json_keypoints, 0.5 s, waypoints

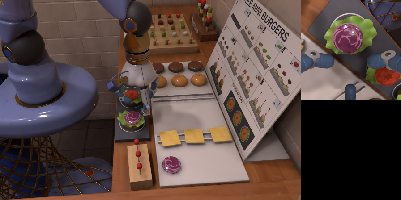R 403 -78 961, 0 1 -100, -41 91 1, 51, tips 0 -34 135, 29 17 135, -29 16 135. Base. Camera 494 -612 1435, -9 76 -65, 99 10 -2
{"arm": {"points": [403.0, -78.9, 1080.6, 417.8, -110.2, 960.3, 388.3, -45.2, 961.0], "thumb": [0.0, -34.3, 135.3], "index": [29.2, 16.5, 134.9], "middle": [-29.2, 16.1, 134.6]}, "base": [0.0, 0.0, 0.000]}

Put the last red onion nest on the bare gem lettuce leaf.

{"arm": {"points": [498.8, -242.4, 1061.4, 494.1, -278.3, 941.5, 504.3, -206.9, 941.4], "thumb": [0.0, -34.0, 134.7], "index": [29.2, 17.3, 135.1], "middle": [-29.5, 16.3, 134.8]}}
